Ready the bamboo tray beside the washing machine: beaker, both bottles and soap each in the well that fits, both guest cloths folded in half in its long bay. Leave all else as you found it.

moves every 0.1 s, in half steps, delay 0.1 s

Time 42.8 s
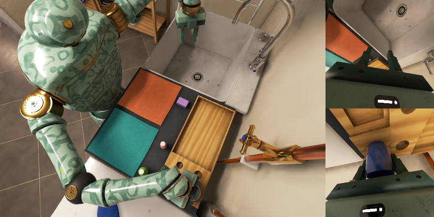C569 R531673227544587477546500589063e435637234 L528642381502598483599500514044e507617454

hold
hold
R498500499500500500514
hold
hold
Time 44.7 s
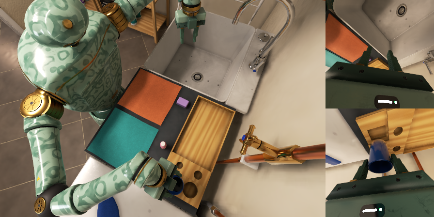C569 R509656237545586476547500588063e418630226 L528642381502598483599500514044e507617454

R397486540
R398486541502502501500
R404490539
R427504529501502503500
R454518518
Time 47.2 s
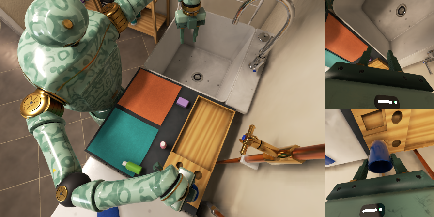C569 R524657230533593483546500589063e437627235 L528642381502598483599500514044e507617454

R505518496
hold
R499498502
hold
hold
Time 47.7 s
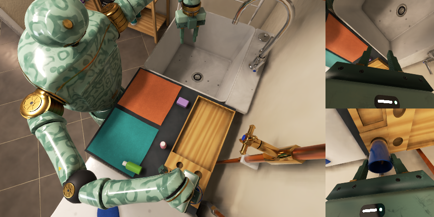C569 R527661229534593483546500589063e438630236 L528642381502598483599500514044e507617454

R499502502
R498504504
R497508505
R498508504
R497508501
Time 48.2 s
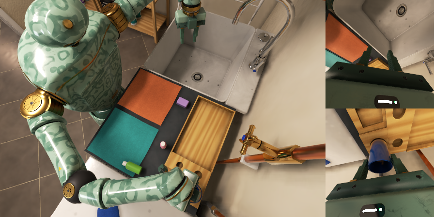C569 R527663229534593482546500589063e438631236 L528642381502598483599500514044e507617454

R498508499
R498508499
R499508502
R499510502
R497508501
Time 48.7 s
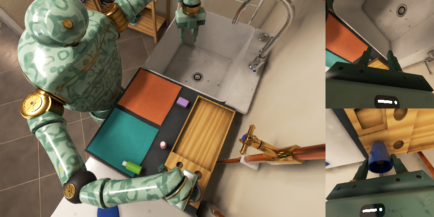C569 R527665229534592482546500589063e437632236 L528642381502598483599500514044e507617454

R497506501
R497508501
hold
hold
hold
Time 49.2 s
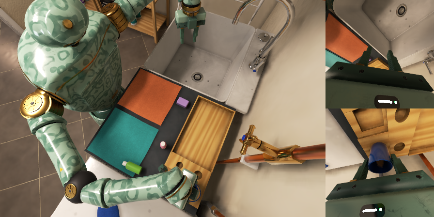C569 R527668229534592482547500589063e437633235 L528642381502598483599500514044e507617454

R497498501500500500514
hold
hold
hold
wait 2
R490472506
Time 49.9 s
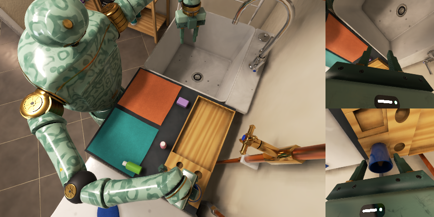C569 R527668229534592483547500589077e437633235 L528642381502598483599500514044e507617454

R478448511
R456448519
R435466528499498497500
R417490532497496496500
R405510533497494496481
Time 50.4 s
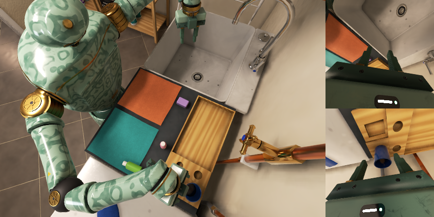C569 R516658234536592482546500589077e430629231 L528642381502598483599500514044e507617454

R401522535498494495500
R400522537500496496500
R400522537499496497500
R400522537497496496500
R400524537498494495500
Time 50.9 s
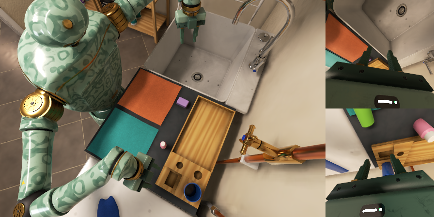C569 R489663243541589481542500591058e405632222 L528642381502598483599500514044e507617454

R403522536500494496500
R413518530499496497500
R431514526499498497500
R459510517500498500500
hold
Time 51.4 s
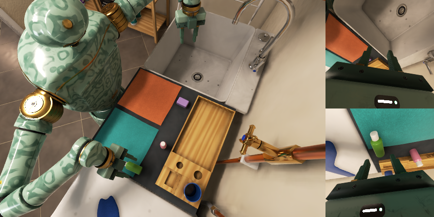C569 R467669250546587480538500592058e381632222 L528642381502598483599500514044e507617454

hold
hold
hold
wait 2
R498500499
hold
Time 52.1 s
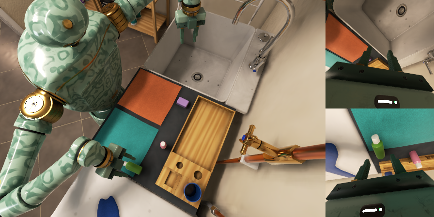C569 R467669250545587481538500592058e381632222 L528642381502598483599500514044e507617454

hold
hold
R496516503501500498492
R493534505499502497500
R493538505
R495534504
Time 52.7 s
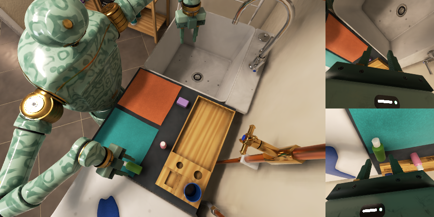C569 R466672250546587480539500592050e380633222 L528642381502598483599500514044e507617454

R499530502
R499528502
R497518501
hold
hold
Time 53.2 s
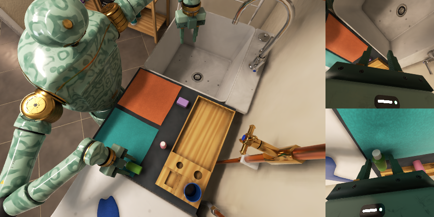C569 R466680251546586480539500592050e379636222 L528642381502598483599500514044e507617454

R500498500500500500477
hold
hold
hold
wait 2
R499476502
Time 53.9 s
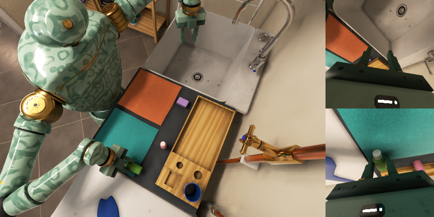C569 R466680251546586480539500592032e379636222 L528642381502598483599500514044e507617454

R497454501504502502500
R496456503518512505500
R497468505533526511500
R502474505540532515500
R508478507540532515500
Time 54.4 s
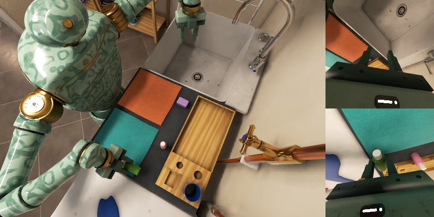C569 R465672251541590487548490587032e380633222 L528642381502598483599500514044e507617454

R511484506540532515500e518488496
R511488506541532513500
R512490507541532513500
R514494508541532513500
R517494507541532513500
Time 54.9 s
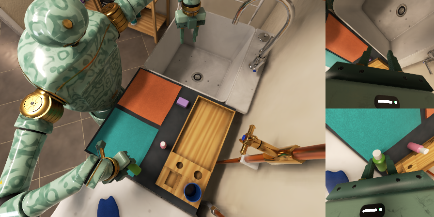C569 R468668253526595516576469558032e386631221 L528642381502598483599500514044e507617454

R518492505541532513500
R520492504540532515500
R522492505540532515500
R522492505541532513500
R522490505541532513500
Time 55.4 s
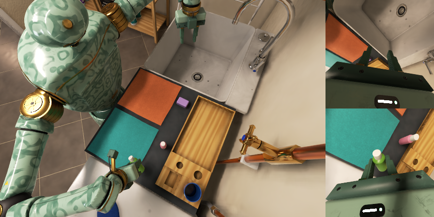C569 R473666255522588542591466523032e390632221 L528642381502598483599500514044e507617454

R523490503541532513500
R525490504541534513500
R523490503538534514500
R521492502540532515500
R520494504541532513500
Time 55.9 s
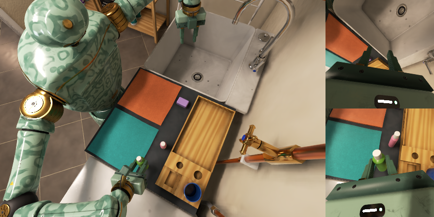C569 R480663256529568567596480479032e392635221 L528642381502598483599500514044e507617454

R519496503539532512500
R521506500531526510500
R522520498523518508500
R513536500514510503500
R504542502504504500500
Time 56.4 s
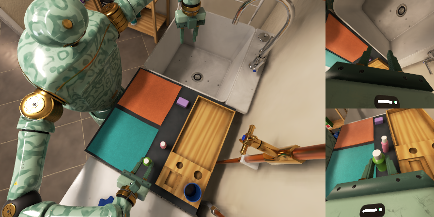C569 R486666256539550577589500455032e392639221 L528642381502598483599500514044e507617454

R497528501
hold
hold
hold
R499500502
R499504502
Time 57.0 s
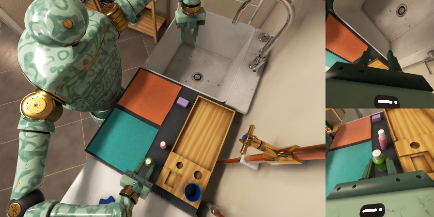C569 R486671256540550577589500454032e392640222 L528642381502598483599500514044e507617454

R499506502
R500508500
R500508500
R500498500
hold
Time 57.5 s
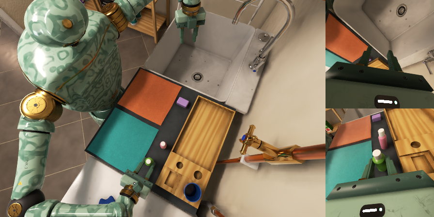C569 R486672256540549577589500454032e392641222 L528642381502598483599500514044e507617454

hold
hold
hold
hold
R498500499500500500518
hold
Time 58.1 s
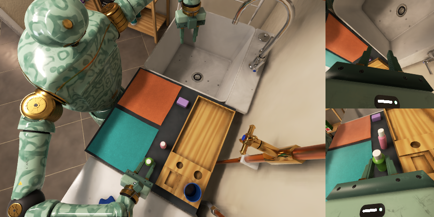C569 R487672256540550577589500454032e392641222 L528642381502598483599500514044e507617454

hold
R499498502
hold
hold
R488484480e493506501
R478470461496498498500e486508501
